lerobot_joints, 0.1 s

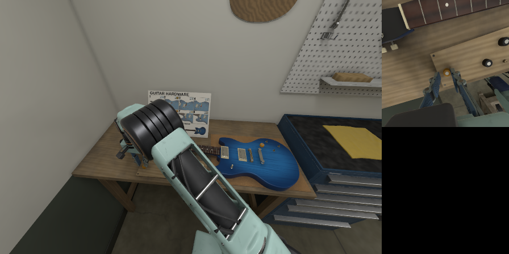R joints -64 53 -8 75 8 54 48, 335 520 48, -1 -1 -100, 11 -99 1, 32. Torso joints 424. Base. Head 15 42. Camera 1 157 687, 72 19 -67, 26 -97 0
{"j1.pos": -64.5, "j2.pos": 52.7, "j3.pos": -8.2, "j4.pos": 74.7, "j5.pos": 8.1, "j6.pos": 53.7, "j7.pos": 48.4, "grip.pos": 23, "t1.pos": 424.3, "forward.pos": 0.0, "left.pos": 0.0, "turn_left.pos": 0.0, "pan.pos": 15.0, "tilt.pos": 42.0}

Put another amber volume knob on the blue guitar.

{"j1.pos": -64.4, "j2.pos": 52.6, "j3.pos": -8.1, "j4.pos": 75.4, "j5.pos": 8.2, "j6.pos": 53.1, "j7.pos": 48.2, "grip.pos": 23, "t1.pos": 424.3, "forward.pos": -0.2, "left.pos": -0.1, "turn_left.pos": 0.0, "pan.pos": 15.0, "tilt.pos": 42.0}
